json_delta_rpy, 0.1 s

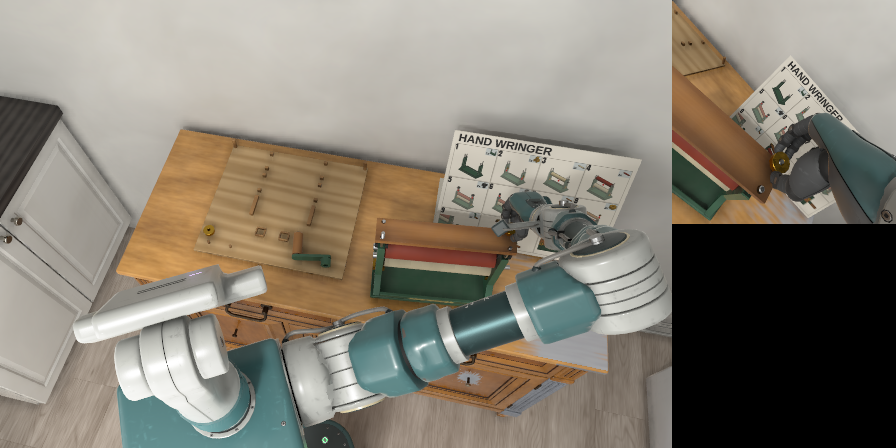R 301 -612 258, 0 0 -100, 97 -24 0, 22, tips 14 27 124, 24 64 125, 6 63 126, -9 40 59, -21 40 53. Base. Camera -107 -113 1256, 47 -13 -88, -30 -95 -2

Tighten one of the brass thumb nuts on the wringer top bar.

{"arm": {"position": {"x": -0.2, "y": -0.4, "z": 0.1}, "rotation": {"roll": 0.0, "pitch": 0.1, "yaw": -11.8}, "grip": 0.07, "middle": {"middle_x": 0.3, "middle_y": -0.9, "middle_z": -0.6}, "ring": {"ring_x": 0.1, "ring_y": 0.9, "ring_z": -1.2}, "little": {"little_x": -0.3, "little_y": 1.0, "little_z": -1.4}}}
